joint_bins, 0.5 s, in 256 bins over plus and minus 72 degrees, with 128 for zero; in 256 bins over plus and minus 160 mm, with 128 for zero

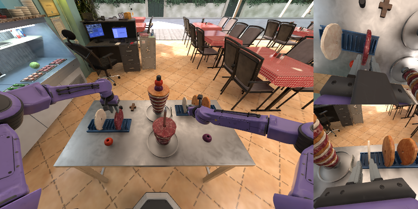R joints 102 53 55 105 10 46 76, 653 -233 179, 83 8 -55, 13 -99 5, 23. L joints 122 35 37 80 -38 -72 47, 602 282 195, 8 0 -100, 1 -100 0, 29. Torso joints 779. Base. Head 0 45. Camera 132 0 718, 71 0 -70, 0 -100 0

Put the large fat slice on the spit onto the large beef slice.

128 127 129 127 127 133 134 64 128 128 128 128 128 129 128 77 130 128 128 128 128 128
